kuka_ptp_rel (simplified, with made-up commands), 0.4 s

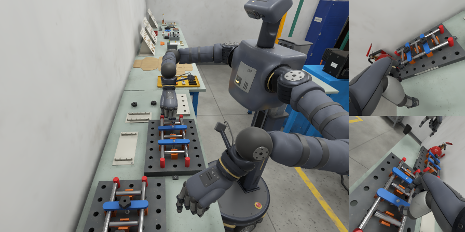R joints 81 30 -80 104 85 -60 -3, 481 22 983, 0 0 -100, 24 97 0, 22, tips 15 21 124, 16 73 126, 6 44 73, -10 41 65, -22 40 58. L joints 69 79 -58 96 77 -66 17, 551 467 1032, 0 0 -100, -100 0 0, 54, tips 15 0 124, 15 -94 126, 6 -43 74, -10 -40 66, -22 -39 59. Torso joints 686. Base. Camera 698 717 1504, -25 -78 -57, -95 30 1

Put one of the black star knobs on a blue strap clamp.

R: PTP_REL {A1 0.13, A2 0.06, A3 0.15, A4 0.16, A5 0.09, A6 -0.18, A7 0.12}
R: GRIP(23.2)
R: SET_thumb({thumb_x -0.2, thumb_y -1.9, thumb_z 0.5})
R: SET_index({index_x 0.0, index_y 2.6, index_z 0.5})
R: SET_middle({middle_x -0.1, middle_y 0.0, middle_z 3.0})
R: SET_ring({ring_x 0.0, ring_y -1.0, ring_z 0.0})
R: SET_little({little_x -0.4, little_y -1.1, little_z 0.8})
L: PTP_REL {A1 -0.01, A2 0.06, A3 0.00, A4 0.05, A5 0.03, A6 0.02, A7 0.00}
L: GRIP(54.2)
